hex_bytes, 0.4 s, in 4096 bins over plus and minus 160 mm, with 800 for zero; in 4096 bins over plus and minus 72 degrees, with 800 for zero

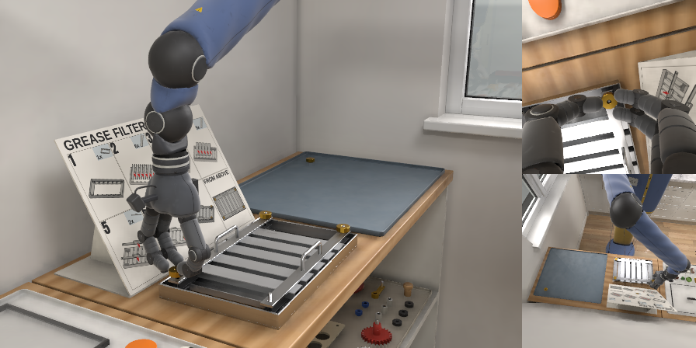R -149 437 926, 0 100 0, -69 0 72, 15, tips 0 -21 159, 15 17 161, -15 17 160. Base. Camera 488, 0 28 96, 100 1 0

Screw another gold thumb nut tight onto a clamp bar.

7F77F67FB8037FE9D6FF68008008008007FB7F4800800800800800800
